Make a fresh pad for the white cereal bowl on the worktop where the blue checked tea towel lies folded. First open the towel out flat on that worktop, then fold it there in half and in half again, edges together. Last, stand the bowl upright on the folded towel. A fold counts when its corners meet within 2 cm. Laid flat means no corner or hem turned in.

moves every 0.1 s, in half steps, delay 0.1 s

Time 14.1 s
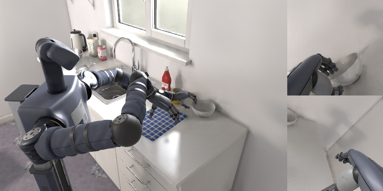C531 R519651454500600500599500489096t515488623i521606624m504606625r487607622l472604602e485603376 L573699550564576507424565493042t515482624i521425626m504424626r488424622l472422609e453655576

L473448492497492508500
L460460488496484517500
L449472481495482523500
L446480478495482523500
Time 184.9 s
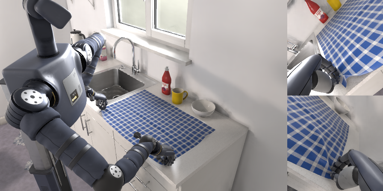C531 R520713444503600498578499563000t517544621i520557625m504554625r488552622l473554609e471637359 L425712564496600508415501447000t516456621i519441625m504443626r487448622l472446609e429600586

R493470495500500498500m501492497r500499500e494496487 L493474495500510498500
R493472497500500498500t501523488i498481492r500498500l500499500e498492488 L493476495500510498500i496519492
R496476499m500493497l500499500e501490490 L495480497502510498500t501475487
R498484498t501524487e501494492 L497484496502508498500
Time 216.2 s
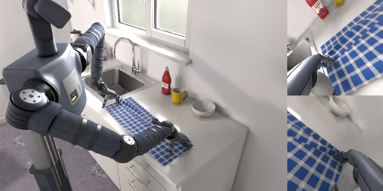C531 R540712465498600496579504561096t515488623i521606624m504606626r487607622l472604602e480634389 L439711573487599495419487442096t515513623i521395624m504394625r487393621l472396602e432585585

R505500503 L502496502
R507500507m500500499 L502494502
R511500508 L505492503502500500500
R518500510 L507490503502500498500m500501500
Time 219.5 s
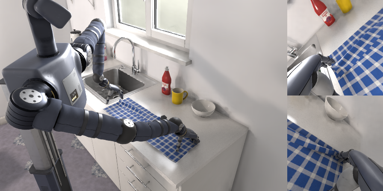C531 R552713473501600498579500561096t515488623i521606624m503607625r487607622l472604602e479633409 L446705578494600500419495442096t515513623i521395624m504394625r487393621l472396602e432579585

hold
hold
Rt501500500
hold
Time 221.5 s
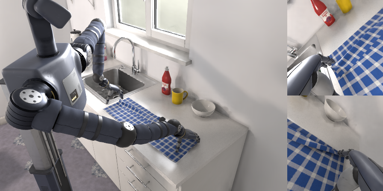C531 R552714473503600500579497561096t515487622i523622616m504628620r485625614l471606601e479634406 L446705578494600500419495442096t515513623i521395624m504394625r487393621l472396602e432579585

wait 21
Ri501503498m500503499r500502499l500502499
Ri502505497m500513492r498512491l498504497
Rr498512491
Ri501505496m500512491r498512491l498504497
Ri501505496m500508495r499507494
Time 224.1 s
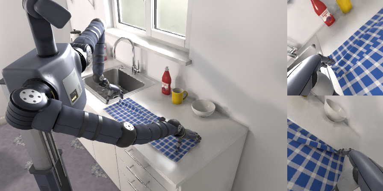C531 R552714473503600500579497561096t515487622i525626613m504640613r484635606l470607601e479634406 L446705578494600500419495442096t515513623i521395624m504394625r487393621l472396602e432579585

Ri500505496
Ri501507494m500504497l499504497
Ri501507494
Ri501507494l499504497
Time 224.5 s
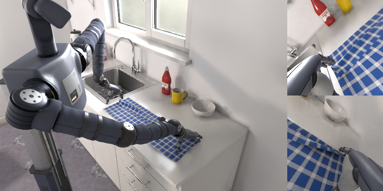C531 R552714473503600500579497561096t515487622i525633608m504647608r483641602l469610599e479634406 L446705578494600500419495442096t515513623i521395624m504394625r487393621l472396602e432579585

Ri500505495l499504497
Ri500503497l499504497
Ri500503496l499503498
hold
hold
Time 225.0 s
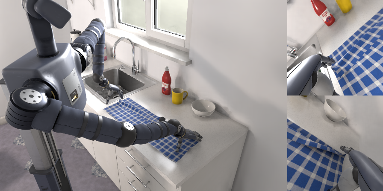C531 R552714473503600500579497561096t515488622i526639603m504648607r483641602l468614595e479634407 L446705578494600500419495442096t515513623i521395624m504394625r487393621l472396602e432579585

Ri500504496
hold
hold
Ri500501499
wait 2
R497502496
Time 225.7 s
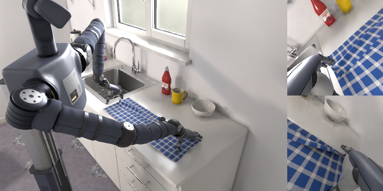C531 R552714473503600500579497561096t515488622i526642600m504648607r483641602l468614596e479634407 L446705578494600500419495442096t515513623i521395624m504394625r487393621l472396602e432579585

R493502491
R486502486
R482504484
R481504481
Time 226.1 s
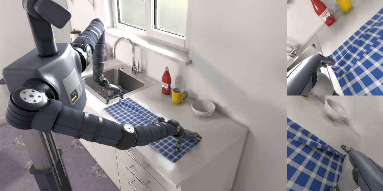C531 R550713472504600500579497561096t516488623i526642600m504648607r483641602l468614596e480634402 L446705578494600500419495442096t515513623i521395624m504394625r487393621l472396602e432579585

R479504479
R479504479
R479504481
R479506483i500499500
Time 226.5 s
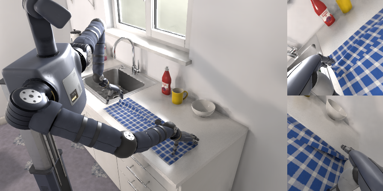C531 R546713468504600501579497561096t516488623i526642600m504648607r483641602l468614596e480635394 L446705578494600500419495442096t515513623i521395624m504394625r487393621l472396602e432579585

R484506486
R488506490i500498502
R493506493
hold
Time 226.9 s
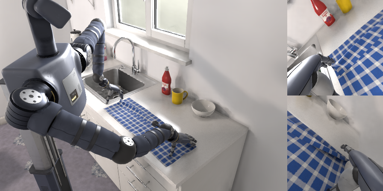C531 R542713465504600501579497561096t516488623i526640600m504648607r483641602l468614596e479636389 L445705578494600500419495442096t515513623i521395624m504394625r487393621l472396602e432579585

hold
hold
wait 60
Lt500502499i501490495m500509500r500507501l500506503
Lt499512495i502491496m499514501r500514503l498510505
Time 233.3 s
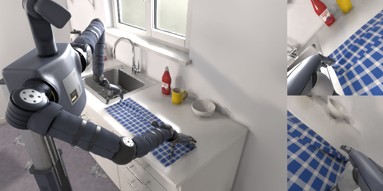C531 R542714465503600500579497561096t516488623i526639602m504648607r483641602l468614596e479636388 L446705578494600500419495442096t515513623i521394624m504394625r487393621l472396603e432579585

Lt499514494i503493497m499514501r498515503l496512506
Li503490495m498512501r496515502l497513505
Li502491495m500514499r497515501l498513504
Lm501514498r499515500l498513503
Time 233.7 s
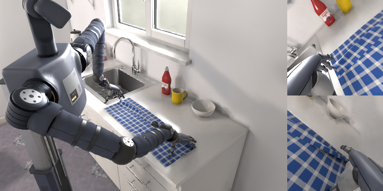C531 R542714465503600500579497561096t516488623i526639602m504648607r483641602l468614596e479636388 L446705578494600500419495442096t514526617i524382618m503411626r485411624l469412610e432579585

Li501493495m502514498r501514499l499513502
Li501493495m501513497r502514498l501513501
Li501492494m501513496r502514497l503512500
Li501492493m500513495r502513496l504512499
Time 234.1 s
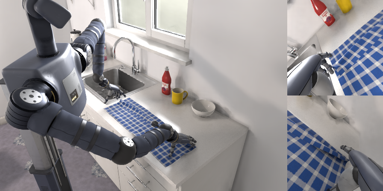C531 R542714465503600500579497561096t516488623i526639602m504648607r483641602l468614596e479636388 L446705578494600500419495442096t514526617i525372612m504429623r485430623l469429613e432579585

Li501492493m500512494r502513496l504512499
Li501492493m500512494r502513495l504511498
Li501491491m500511493r501512494l505511497
Li500493493m500511493r501512494l505511496
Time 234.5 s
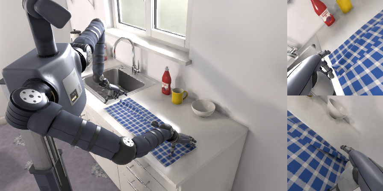C531 R542714465503600500579497561096t516488623i526639602m504648607r483641602l467614596e479636388 L446705578494600500419495442096t514526617i526362603m505444616r488446618l474444611e432579585

L500498500500502500500m500510492r501511493l505511496
L500494502502508502500i500498498m501509492r502511492l504510495
L499492508505514503500i500498498m500509491r502510492l504510494
L498490512507520503500i501498497m500508491r502509491l504508495
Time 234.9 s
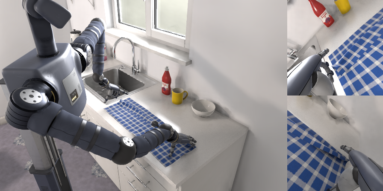C531 R542714465503600500579497561096t516488623i526639602m504648607r483641602l468614596e479636388 L445704579493600501417495445096t514527616i527356597m505457606r490460609l478458605e432579585

L496488517509524505500m500507490r501509491l504506495
L497488521509528505500i500498497m500507490r501508490l503504496
L495490521509530505500i500497496m500506490r501508490l503503497
L493490521511532506500m500505490r501507490l503502497
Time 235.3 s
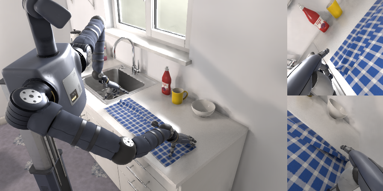C531 R542714465503600500579497561096t516488623i526639602m504648607r483641602l467614596e479636388 L445702583491599509408495462096t514527616i527357597m505466593r491471598l481466599e433575584

L493490521511532506500m500505490r501506490l503502497
L493492519511532506500m501503491r500503492
L493494519511532504500m501501493r500501494l503501497
L493496523511532504500m500499495r500500495
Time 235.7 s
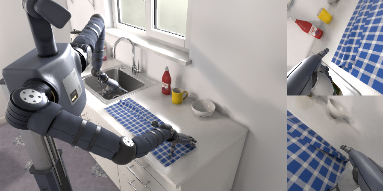C531 R542714465503600500579497561096t516488623i526639602m504648607r483641602l468614596e479636388 L443700588490597520401492485096t514527616i527355595m505472581r492477587l481469596e433573583

L492498527511530504500m500498496r500500495l502500497
L490498532510530501500m500498496r500500495l502500497
L489500534510532499500m500498496r500500495l503501497
L487504536510532497500m500498496r500499495l503501496
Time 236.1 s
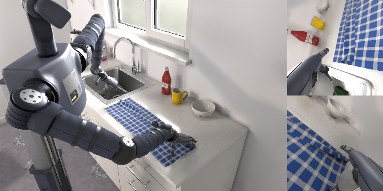C531 R542714465503600500579497561096t516488623i526639602m504648607r483641602l468614596e479636388 L441699595494595530401491509096t514527616i527355595m506469576r492476581l481470592e434573583

L485506539510532497500m500498496r500499496l503501496
L486506540512532496500m500498497r500499496
L484504541512532496500m500498497r500499496l502500496
L483506539512532496500m500497497r499499496l502500496
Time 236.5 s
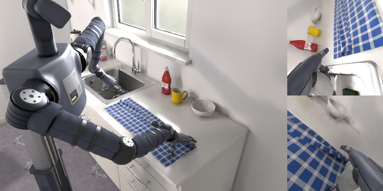C531 R542714465503600500579497561096t516488623i526639602m504648607r483641602l468614596e479636388 L438700604505592538406492533096t514527616i527355595m506467571r492475576l482472588e433577584

L485510537512530496500i500499499m500497497r499498496l502500496
L486516530510530499500m500497497r499498497l503501496
L488518526510532499500m500497497r500498497l503501496
L489516522512532496500m500497497r500498497l503500496
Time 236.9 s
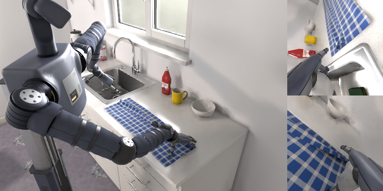C531 R542714465503600500579497561096t516488623i526639602m504648607r483641602l468614596e479636388 L435703612517589542416490554096t514527616i527354594m506463567r491473571l482473583e432584585

L496520513510528497500m500497497r500498497l502500496
L505526503508518497500r499498497l502500496
L510528499504508499500r499498497l502500496
L510524497r499498497l502500496
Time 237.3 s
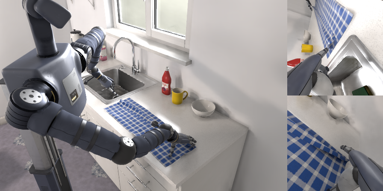C531 R542714465503600500579497561096t516488623i526639602m504648607r483641602l468614596e479636388 L435708614526586544427488567096t514527616i527354594m506460564r491470566l483473579e430591586

L508516497r500497497l502499496
Lr500497497l502499496
Ll502499496
L500500498r499497498l501499496
Lr499497498l501499496
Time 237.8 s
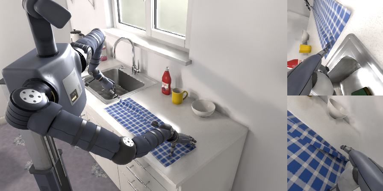C531 R542714465503600500579497561096t516488623i526639602m504648607r483641602l468614596e479636388 L436711614526586544427488567096t514527616i527354594m506460564r491465561l483472572e430594586

Lr499497498l501499496
Lr500498498l501499496
Ll501499496
Ll501499496
Ll501499496
Ll500499497
Ll500498497
Ll500498497
Ll501498497
Ll500498497
Ll500498497
Ll500498497
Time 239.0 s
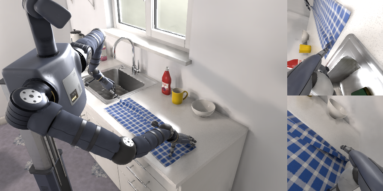C531 R542714465503600500579497561096t516488623i526639602m504648607r483641602l468614596e479636388 L436711614526586544427488567096t514527616i527354594m506460564r491463558l481468561e430594586

Ll500498497
Ll500498497
Ll500498498
Ll500498498
Ll500498498
Ll500498498
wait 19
L500504498
L499510494
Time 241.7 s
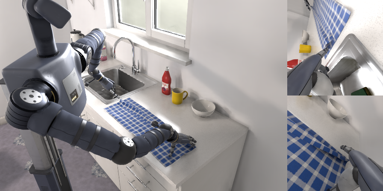C531 R542714465503600500579497561096t516488623i526639602m504648607r483641602l468614596e479636388 L436711614526586544427488567096t514527616i527354594m506460564r491463558l479463555e430594586

L499516490
L498518488
L504514485
L511510480
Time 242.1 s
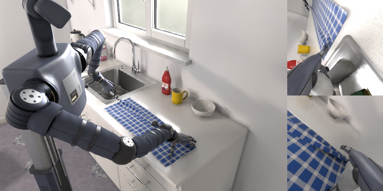C531 R542714465503600500579497561096t516488623i526639602m504648607r483641602l467614596e479636388 L436714612526586544427488567096t514527616i527354594m506460564r491463558l479463555e429597586

L519506479
L521502481
L519500479
L517498479
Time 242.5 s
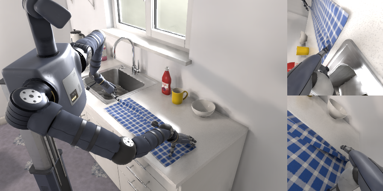C531 R542714465503600500579497561096t516488623i526639602m504648607r483641602l467614596e479636388 L439715608526586544427488567096t514527616i527354594m506460564r491463558l479463555e429596586

L515494478
L511488478
L510480484
L511474490
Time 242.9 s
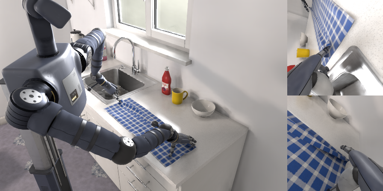C531 R542714465503600500579497561096t516488623i526639602m504648607r483641602l467614596e479636388 L442714603526586544427488567096t514527616i527354594m506460564r491463558l479463555e430593586

L509474493
L506478497
L502486500
L500492502
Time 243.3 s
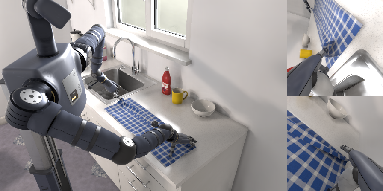C531 R542714465503600500579497561096t516488623i526639602m504648607r483641602l467614596e479636388 L444709602526586544427488567096t514527616i527354594m506460564r491463558l479463555e431587586

hold
hold
hold
hold
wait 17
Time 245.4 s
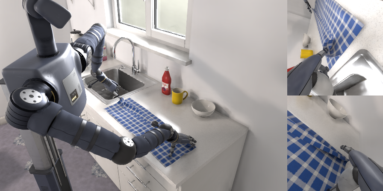C531 R542714465503600500579497561096t516488623i526639602m504648607r483641602l468614596e479636388 L444708602526586544427488567096t514527616i527354594m506460564r491463558l479463555e432587586

hold
hold
hold
hold
